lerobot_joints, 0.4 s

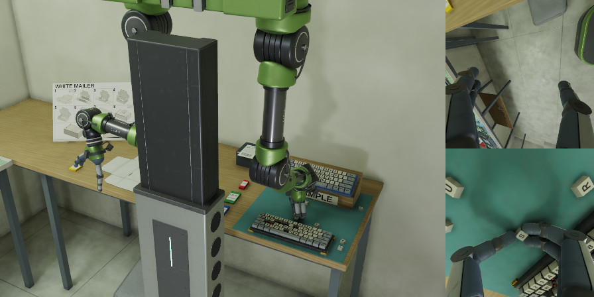R joints 4 -11 77 41 -42 111, 401 -196 803, 0 0 -100, -78 -63 0, 10, tips 0 -14 129, 12 13 131, -12 13 131. L joints 91 -14 112 -13 -115 -18, 46 524 976, -4 36 -93, -27 -90 -33, 126, tips 0 75 145, 12 -74 147, -12 -74 147. Torso joints 833. Base. Camera -1126 -686 1933, 78 42 -47, 47 -88 0
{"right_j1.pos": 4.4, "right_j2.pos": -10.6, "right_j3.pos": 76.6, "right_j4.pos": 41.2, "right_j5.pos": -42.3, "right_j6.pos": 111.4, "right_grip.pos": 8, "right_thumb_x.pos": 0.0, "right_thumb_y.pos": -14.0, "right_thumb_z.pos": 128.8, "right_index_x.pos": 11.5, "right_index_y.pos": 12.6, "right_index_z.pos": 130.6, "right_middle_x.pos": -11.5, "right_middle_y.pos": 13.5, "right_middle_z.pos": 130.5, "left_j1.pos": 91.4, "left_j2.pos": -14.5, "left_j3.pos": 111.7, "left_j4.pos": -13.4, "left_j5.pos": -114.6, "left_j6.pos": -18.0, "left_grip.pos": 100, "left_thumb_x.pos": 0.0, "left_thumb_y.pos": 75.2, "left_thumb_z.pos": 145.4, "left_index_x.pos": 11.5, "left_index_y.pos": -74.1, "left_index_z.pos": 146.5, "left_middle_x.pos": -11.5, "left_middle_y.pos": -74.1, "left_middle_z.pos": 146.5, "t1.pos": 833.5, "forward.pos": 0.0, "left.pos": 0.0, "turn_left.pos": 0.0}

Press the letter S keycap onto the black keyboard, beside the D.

{"right_j1.pos": 4.5, "right_j2.pos": -10.6, "right_j3.pos": 76.8, "right_j4.pos": 41.1, "right_j5.pos": -42.5, "right_j6.pos": 111.4, "right_grip.pos": 0, "right_thumb_x.pos": 0.0, "right_thumb_y.pos": -10.1, "right_thumb_z.pos": 127.1, "right_index_x.pos": 11.5, "right_index_y.pos": 9.9, "right_index_z.pos": 129.1, "right_middle_x.pos": -11.5, "right_middle_y.pos": 10.5, "right_middle_z.pos": 128.6, "left_j1.pos": 91.4, "left_j2.pos": -14.5, "left_j3.pos": 111.7, "left_j4.pos": -13.4, "left_j5.pos": -114.6, "left_j6.pos": -18.0, "left_grip.pos": 100, "left_thumb_x.pos": 0.0, "left_thumb_y.pos": 75.2, "left_thumb_z.pos": 145.4, "left_index_x.pos": 11.5, "left_index_y.pos": -74.1, "left_index_z.pos": 146.5, "left_middle_x.pos": -11.5, "left_middle_y.pos": -74.1, "left_middle_z.pos": 146.5, "t1.pos": 833.4, "forward.pos": 0.1, "left.pos": 0.0, "turn_left.pos": 0.0}
